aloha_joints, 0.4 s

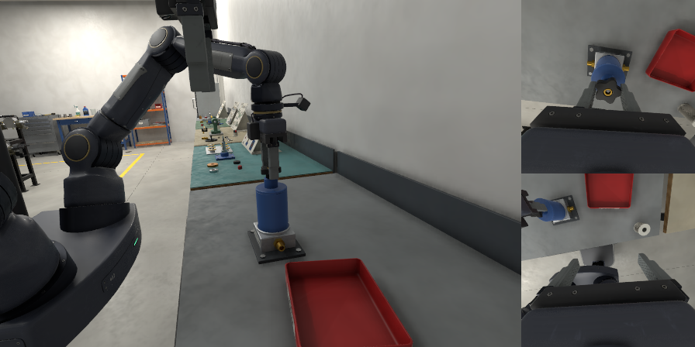R joints -8 10 17 80 -21 99 23, 404 -189 1221, 0 0 -100, 0 -100 0, 110. L joints -11 44 24 77 -35 77 -128, 513 38 1030, 0 0 -100, 16 -99 0, 44. Torso joints 530. Base. Camera 435 -580 1205, 9 96 -28, 99 -11 -6
[-0.189, 0.762, 0.422, 1.335, -0.607, 1.342, -2.237, 0.40, -0.132, 0.172, 0.300, 1.390, -0.371, 1.728, 0.400, 1.00, 0.530, 0.000, 0.000, 0.000]

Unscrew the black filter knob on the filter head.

[-0.230, 0.745, 0.347, 1.344, -0.561, 1.312, -1.897, 0.31, -0.132, 0.172, 0.300, 1.390, -0.371, 1.729, 0.400, 1.00, 0.530, 0.000, 0.000, 0.000]
